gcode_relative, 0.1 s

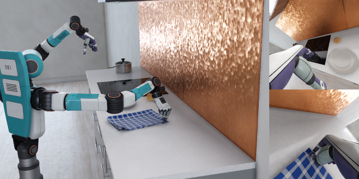R 534 -617 934, 5 16 -99, -26 -95 -17, 0, tips 17 45 121, 17 57 121, 6 33 71, -8 29 64, -17 31 56. L 560 -54 1315, 0 0 -100, -100 0 0, 93, tips 15 10 122, 21 -103 119, 4 -105 123, -13 -106 119, -28 -102 98. Camera -1073 -1524 1615, 79 55 -26, 56 -83 -5

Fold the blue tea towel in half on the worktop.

T1 G91 G1 X0.7 Y0.0 Z0.1 A0.0 B0.0 C0.0 S0.3
